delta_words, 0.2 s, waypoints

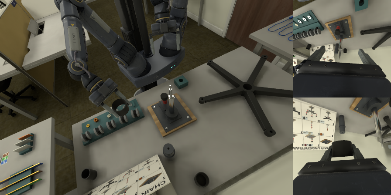R -183 443 277, 63 61 -48, 60 0 80, 59. L 21 412 575, 1 85 -53, 100 0 3, 110. Base. Camera 1426, -15 80 58, 98 18 0

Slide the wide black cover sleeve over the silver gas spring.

R right 21 up 7 away 9 ccw 9 close 2 L right 0 close 1 B500500500
